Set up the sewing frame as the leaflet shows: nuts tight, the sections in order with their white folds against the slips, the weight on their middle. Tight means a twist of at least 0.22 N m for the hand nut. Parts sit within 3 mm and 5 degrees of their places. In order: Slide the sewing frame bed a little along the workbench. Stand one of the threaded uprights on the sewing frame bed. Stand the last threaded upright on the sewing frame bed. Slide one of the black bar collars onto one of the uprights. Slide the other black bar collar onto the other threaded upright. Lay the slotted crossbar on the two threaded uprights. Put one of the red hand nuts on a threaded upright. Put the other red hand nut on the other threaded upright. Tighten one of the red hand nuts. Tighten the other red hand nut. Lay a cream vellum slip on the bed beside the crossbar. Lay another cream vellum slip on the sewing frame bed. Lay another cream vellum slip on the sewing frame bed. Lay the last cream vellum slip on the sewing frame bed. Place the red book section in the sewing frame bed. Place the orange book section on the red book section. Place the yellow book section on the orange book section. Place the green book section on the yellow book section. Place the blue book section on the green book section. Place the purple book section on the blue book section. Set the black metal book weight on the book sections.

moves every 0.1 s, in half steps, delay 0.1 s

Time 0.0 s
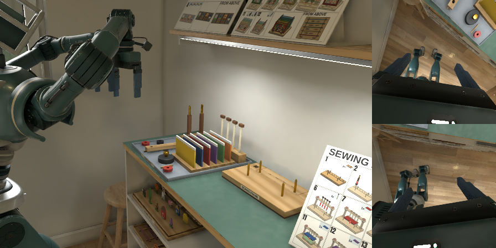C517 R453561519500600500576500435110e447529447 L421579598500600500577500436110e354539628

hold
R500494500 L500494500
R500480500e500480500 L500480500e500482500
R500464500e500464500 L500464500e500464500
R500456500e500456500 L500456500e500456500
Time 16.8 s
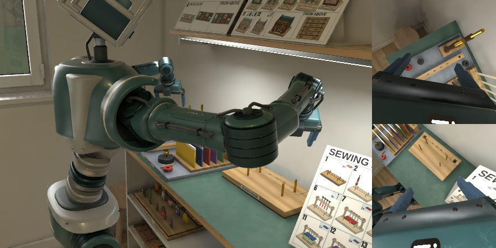C517 R572585484505582557600500491110e528549390 L484603655510588546598500479110e405569621

hold
hold
hold
hold
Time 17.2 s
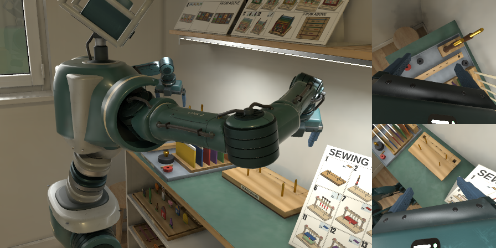C517 R573585483505582557600500491110e528549390 L485603655510588546598500479110e406569621

hold
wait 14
B500499496
B499494482
B498488465
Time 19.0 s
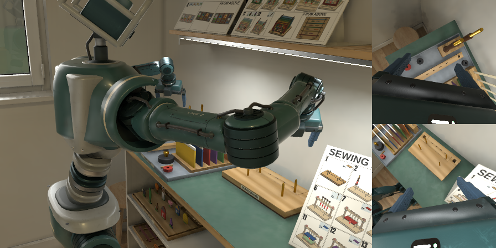C517 R573585483505582557600500490110e528549390 L485603654510588546598500478110e407569621

B497484453
B496485454
B497489465
B499495483
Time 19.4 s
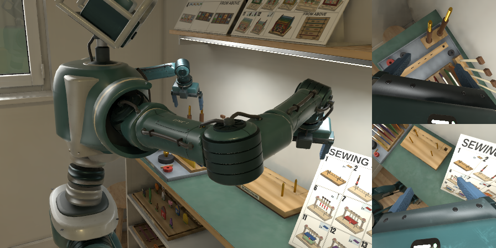C517 R573585460512582556598500478110e517549373 L507603641515588544594500467110e425569618

hold
hold
hold
hold
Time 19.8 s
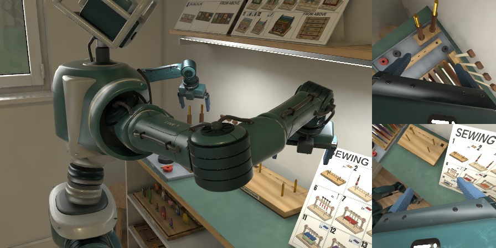C517 R572585455514582555597500475110e514549370 L512603638517588544593500464110e429569617

hold
hold
hold
E507501
E529506
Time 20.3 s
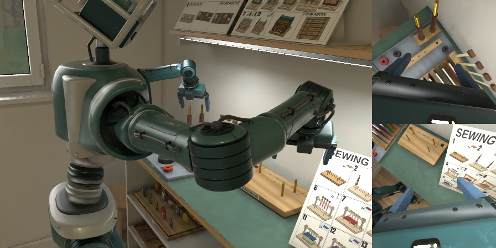C517 R572585455514582555597500475110e514549370 L512603638517588544593500464110e429569617

E561512
E592518
E612522
E613522
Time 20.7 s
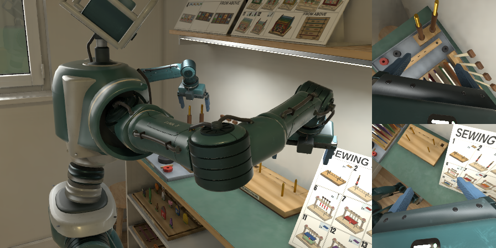C517 R572585455514582555597500475110e514549370 L512603638517588544593500464110e429569617

E596519
E564512
hold
hold
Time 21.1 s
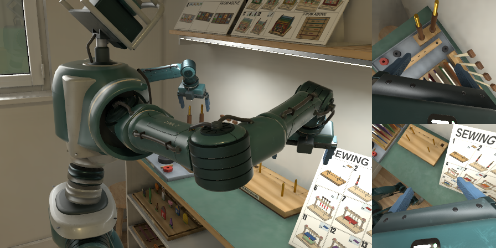C517 R572585455514582555597500475110e514549370 L512603638517588544593500464110e429569617

hold
hold
hold
hold
R501508508500502500460 L507502488500504500460
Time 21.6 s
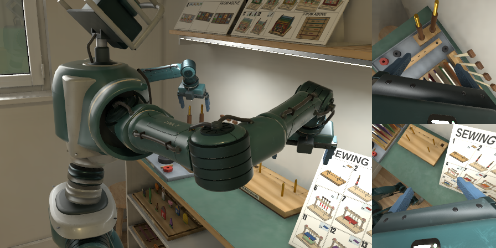C517 R572585455514582555597500475110e514549370 L512603638517588544593500464110e429569617

R503518522500506500460 L515504474501510498460
R506534542500512500460 L527508450502518497460
R511550558501518498460 L540512427502524497460
R513560570501522498460 L549516412504530495460
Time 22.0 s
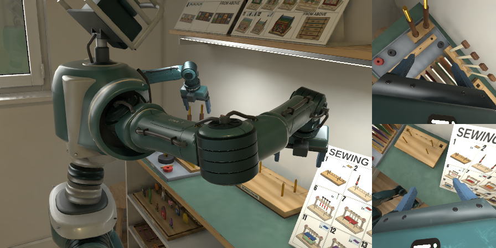C517 R573590462518582554595500469086e516548372 L516604630522587543589499455088e430570617

R515566576501524498460 L553518407504532495460
R514566578502524497460 L554518405504532495460
R514566578504524498463 L554522405504532495461e547518488
R513564580503524500500e562500574 L551526406504532495500
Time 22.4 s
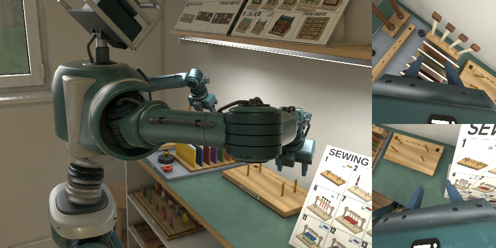C517 R576605478528581551588499453050e527544382 L528608609535585539576498435052e439575615

R511564581501524498500e562508584 L551530409504532495500
R513564582502524497500 L550540410504532495500
R512564584502524497500 L549544412504532495500
R511566581502524497500 L545548414502530497500
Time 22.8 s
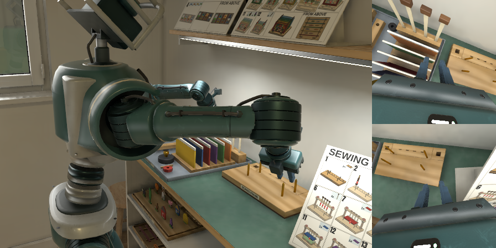C517 R578619496537580546578499438027e540545400 L540615589547583531558498419026e449580611

R513566580504524498500 L545552414502528497500
R515560574503522500500 L545554414502528494500e541530469
R513554565501520498500 L544554415502528494500e540526467
R509538547500516497500 L542552424504526495500
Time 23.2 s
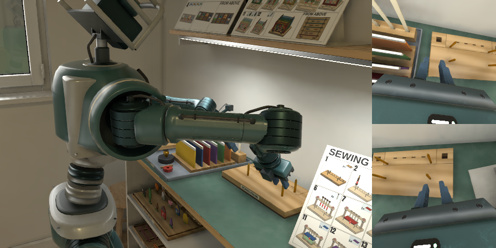C517 R581633513545580541567500426027e548555420 L550627570555581522539499408026e459587605

R507522528501510498500 L539548435502524497500
R503510512 L529538454501516498500
L518524479501508498500
L508512493
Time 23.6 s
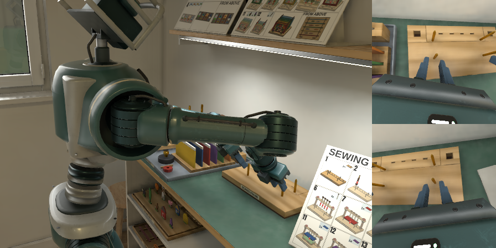C517 R582637518548579538562500422027e549561430 L558636558559579516525500403026e466593598

hold
L500500500
hold
R503502500 L502500501
R505508504 L506506502
R508514506 L512514504
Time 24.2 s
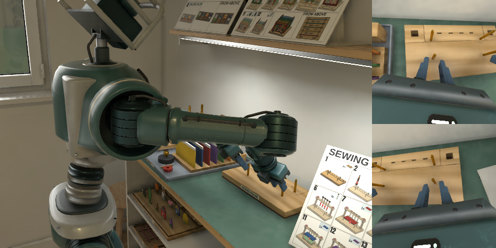C517 R582637518548579538562500422027e549561430 L558637558559579515524500403026e467593597

R514522511 L520522507498500499500
R519528514 L522528507
R518526513e500512523 L521524506
R513518510e500508517 L515518504
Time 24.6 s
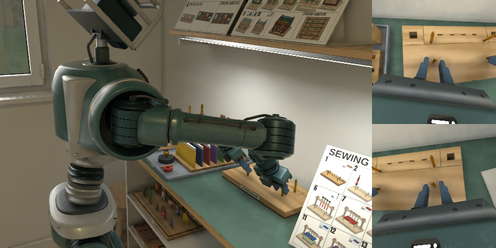C517 R585642520548579538562500422027e549564433 L562642559560579515525499403026e468595595

R508508506e500504510 L508508503
R502502501501500498500
hold
R500498500500502500474 L500498500500500500474
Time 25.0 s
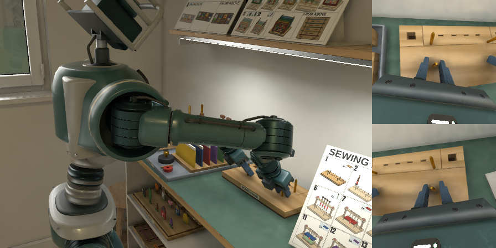C517 R587645522548579538562500422027e549565435 L564644560560579515524499403026e469596594

hold
hold
hold
L500500500
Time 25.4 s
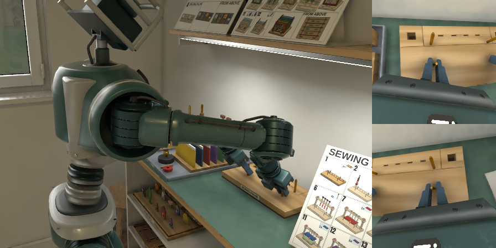C517 R587644522549579538562500421009e549565435 L564644560560579514524499403008e469596594

hold
hold
R498500499 L498500499
R495500496 L495500496
R494500495 L492500497
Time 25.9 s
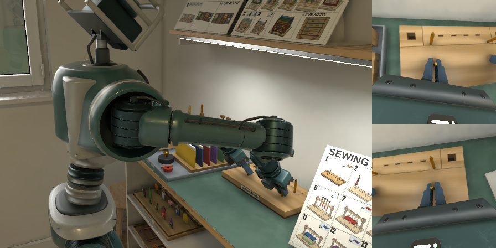C517 R587644522549579538562500421008e549565435 L564644560560579515525500403008e469596594

R492500494 L491500496
hold
hold
hold
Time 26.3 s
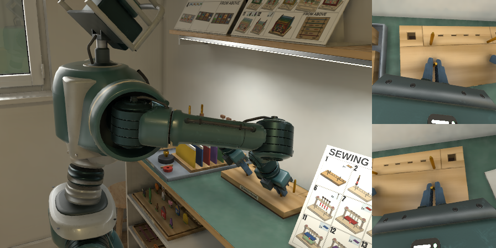C517 R586644521549579538562500421008e549565435 L563644559560579515525500403008e469596594

R495500496 L494500498
R494500495 L491498496
R488500493 L486498495498502499500e492494507
R483500490 L483498492
R480500487500502500500 L480498490
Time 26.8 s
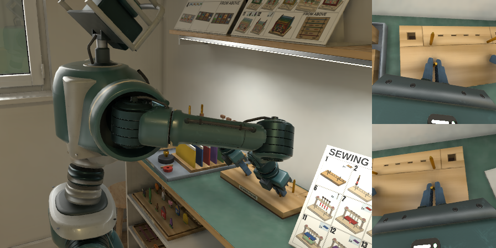C517 R584644521549579538562500421008e549565434 L562644559560579515524500403008e468596594

R478498486 L477498490498502499500
R477500488500502500500 L477498490
R477500488 L479498492498502499500
R480500487500502500500 L482498491498502499500
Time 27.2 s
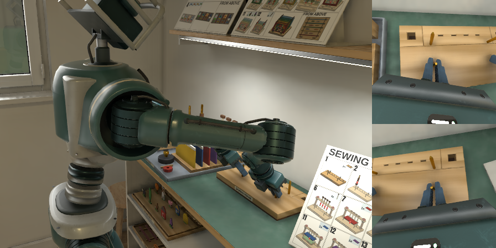C517 R580644518549579537561500421008e549566431 L558644557560579514523500403008e466596595

R483500490 L483498492498502499500
R486500492 L486498495
R490500493 L490498497
L494498498
